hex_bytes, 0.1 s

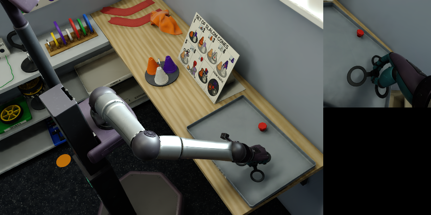R 185 1348 789, 0 100 0, 85 0 53, 22, tips 15 26 124, 24 62 125, 7 63 125, -10 42 56, -22 42 51. Base. Camera 1434, -12 76 64, 99 16 0

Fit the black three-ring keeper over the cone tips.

8C980A76D800800800ED28078147FA800800800800800800800800800800800800800800800
